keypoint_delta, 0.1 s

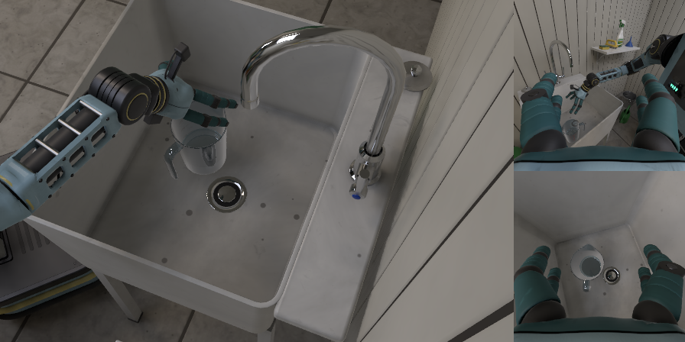R -115 861 587, 41 74 52, 78 0 -62, 112, tips 19 -73 127, 19 67 129, -19 68 129, -19 -68 129. L -386 500 798, 42 7 -90, -90 -8 -42, 112, tips 19 66 131, 19 -66 131, -19 -66 131, -19 66 131. Camera 1183, -1 89 45, 100 1 0

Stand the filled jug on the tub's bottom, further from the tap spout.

R508472491505493506506493506t500500501i500506498m500505498r500495498 L500500500500500500500500500
